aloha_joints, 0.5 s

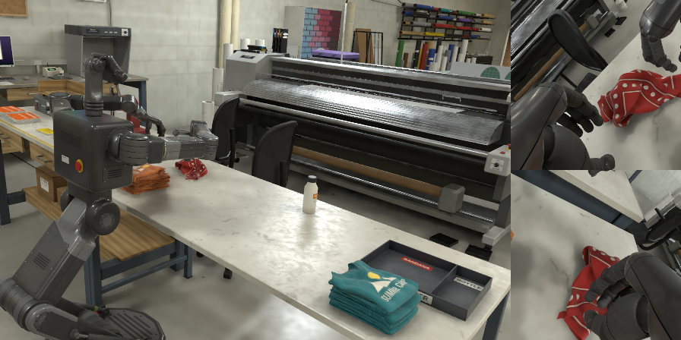R joints 85 5 -84 61 87 -50 -9, 578 126 114, 4 7 -100, 45 89 8, 9, tips 14 39 123, 23 63 126, 3 65 126, -13 65 123, -29 70 111. L joints 108 71 -103 108 77 -48 25, 527 310 192, 14 -4 -99, -94 31 -15, 36, tips 15 -21 124, 21 -72 126, 4 -73 125, -12 -73 122, -28 -75 109. Torso joints 280. Base. Camera -858 -1490 778, 73 60 -31, 65 -76 6
[1.892, 1.233, -1.795, 1.877, 1.352, -0.829, 0.440, 0.38, 0.015, -0.021, 0.124, 0.021, -0.072, 0.126, 0.004, -0.073, 0.125, -0.012, -0.073, 0.122, -0.028, -0.075, 0.109, 1.490, 0.082, -1.464, 1.072, 1.513, -0.865, -0.158, 0.09, 0.014, 0.039, 0.123, 0.023, 0.063, 0.126, 0.003, 0.065, 0.126, -0.013, 0.065, 0.123, -0.029, 0.070, 0.111, 0.280, 0.000, 0.000, 0.000]

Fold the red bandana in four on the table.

[1.892, 1.233, -1.795, 1.878, 1.352, -0.830, 0.441, 0.38, 0.015, -0.021, 0.125, 0.021, -0.072, 0.126, 0.004, -0.073, 0.125, -0.012, -0.073, 0.122, -0.028, -0.075, 0.109, 1.453, -0.069, -1.441, 0.790, 1.574, -0.914, -0.370, 0.50, 0.015, 0.015, 0.125, 0.021, 0.078, 0.125, 0.003, 0.078, 0.126, -0.013, 0.079, 0.122, -0.027, 0.082, 0.109, 0.280, 0.000, 0.000, 0.000]
